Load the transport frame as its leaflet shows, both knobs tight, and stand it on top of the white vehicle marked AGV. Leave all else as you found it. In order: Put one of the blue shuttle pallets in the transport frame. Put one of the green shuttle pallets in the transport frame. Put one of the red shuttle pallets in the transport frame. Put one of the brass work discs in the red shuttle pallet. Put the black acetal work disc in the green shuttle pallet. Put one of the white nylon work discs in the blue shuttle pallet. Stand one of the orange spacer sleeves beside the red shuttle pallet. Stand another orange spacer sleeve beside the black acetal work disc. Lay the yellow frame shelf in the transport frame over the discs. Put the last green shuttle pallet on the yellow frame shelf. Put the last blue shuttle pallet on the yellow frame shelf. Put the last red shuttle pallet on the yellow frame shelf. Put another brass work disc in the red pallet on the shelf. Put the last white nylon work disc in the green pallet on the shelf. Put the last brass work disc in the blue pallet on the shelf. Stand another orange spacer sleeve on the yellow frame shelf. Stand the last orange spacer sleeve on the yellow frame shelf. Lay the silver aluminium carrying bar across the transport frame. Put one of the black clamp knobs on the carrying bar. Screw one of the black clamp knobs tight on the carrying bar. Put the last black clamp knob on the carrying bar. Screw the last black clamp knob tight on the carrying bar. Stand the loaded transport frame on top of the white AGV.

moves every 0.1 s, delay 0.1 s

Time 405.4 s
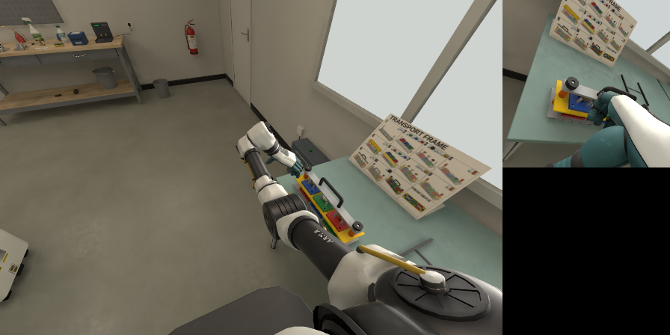C545 R536646390501600500600499495089t551478615i523580605m505584611r487579606l466596600e525606312 E478545

Rt480500504l500502500
Rt482500503l500502500
Rt483501501l500502500
Rt485501501l500502500
Rl500502500
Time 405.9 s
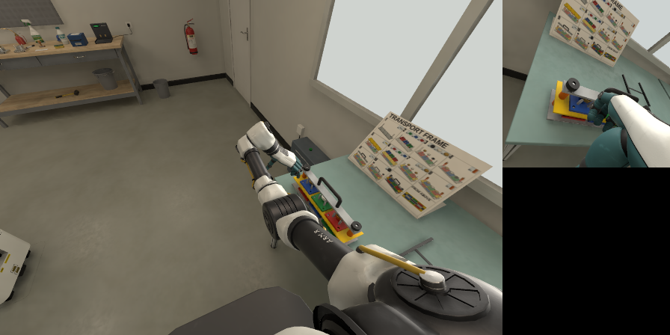C545 R534647389500600500600500495089t526478619i523580605m505584611r487579606l466600600e521606311 E478545

Rl500503500
Rl500503499
Rl499503499
R500498499l499503499
R507496504500498503500
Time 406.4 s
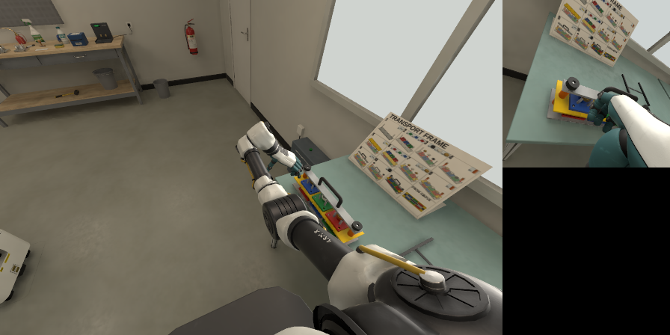C545 R535647389500600500600500495088t516480620i523580605m505584611r487579606l465604599e521606311 E478545

R517493510500495507500l500502499
R533490518500491513500l500503499
R546488522500488518500
R556487512499487521500
R558486495498486522500l500502499
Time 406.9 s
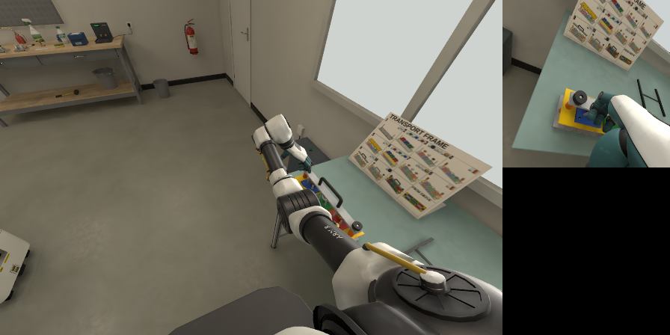C545 R549643397480598498598520508088t516480620i523580605m505584611r487579606l464609597e540604316 E478545

R552487474497487520500l499503499
R542487460497488518500
R531489452496489515500l499503498
R525490451496490513500l500504497
R519492455496492511500
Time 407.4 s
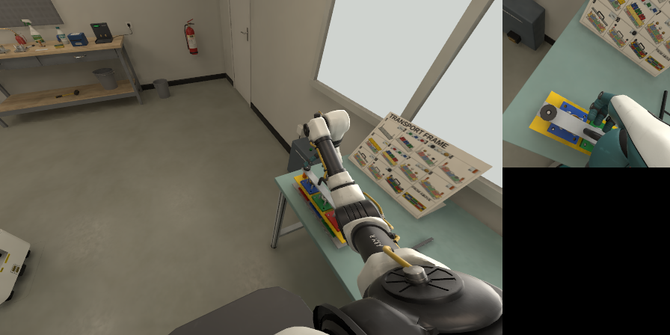C545 R570638381452587485583550526088t516480620i523580605m505584611r487579606l463613595e578606301 E478545

R515494463496494509500
R509495475497496507500l500502499
Rl499502499
hold
hold
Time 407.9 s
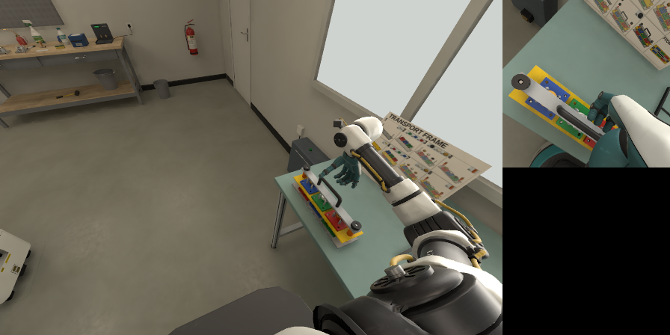C545 R575636368444580478574560530088t516480620i523580605m505584611r487579606l463617592e598596292 E478545

R499499500l500500499
R500500499
R500509499l500501499
R499519499l499503497
R498526499500501500500
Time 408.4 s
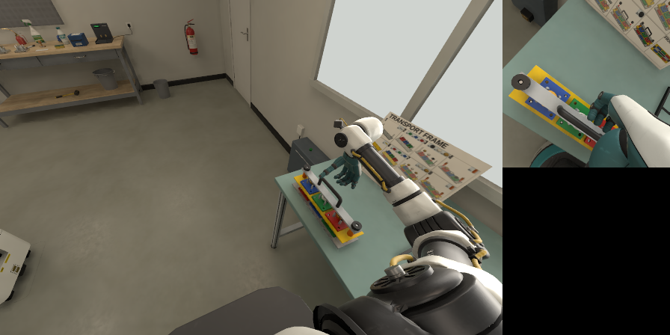C545 R575638368444580478574560530088t516480620i523580605m505584611r487579606l463616593e597598291 E478545

R497526499l500501498
R490519496
R481511492l500501499
R476503490l499503497
R476500490l499503497
